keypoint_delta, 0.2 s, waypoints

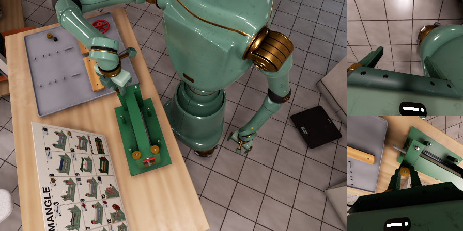R -190 729 435, -1 100 -1, 84 0 -54, 25. L 384 1342 422, 0 100 -1, -77 1 64, 110. Base. Camera 1765, 1 91 42, 100 -1 0

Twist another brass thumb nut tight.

R500500501529501492473501505 L500500500 B500500500
